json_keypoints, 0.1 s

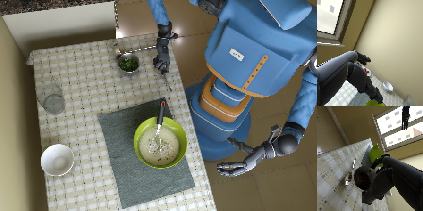R 232 -366 71, 52 -13 -84, 59 77 25, 39, tips 16 7 120, 27 81 115, 6 45 63, -14 43 56. L 574 108 460, 20 -90 -38, -98 -16 -13, 96, tips 17 13 122, 29 -106 124, 6 -107 125, -18 -107 121. Camera 1016 -3 1658, -36 -14 -92, -54 84 8
{"right": {"points": [168.7, -350.6, 172.0, 214.1, -388.3, 63.5, 248.9, -342.9, 78.4], "thumb": [16.0, 7.3, 120.0], "index": [26.9, 80.9, 115.3], "middle": [5.6, 44.9, 63.3], "ring": [-13.6, 42.9, 56.3]}, "left": {"points": [550.2, 216.3, 506.2, 517.1, 98.9, 452.5, 630.6, 117.3, 467.6], "thumb": [16.8, 12.6, 122.0], "index": [29.1, -105.9, 123.5], "middle": [5.6, -106.9, 124.6], "ring": [-18.0, -107.0, 121.0]}}

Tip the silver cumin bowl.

{"right": {"points": [169.8, -349.9, 171.7, 219.7, -381.7, 65.0, 245.6, -348.0, 76.1], "thumb": [17.4, 18.2, 119.7], "index": [26.0, 71.7, 113.4], "middle": [5.6, 45.0, 63.2], "ring": [-13.5, 42.9, 56.2]}, "left": {"points": [550.3, 216.4, 506.0, 517.2, 99.0, 452.5, 630.7, 117.4, 467.5]}}
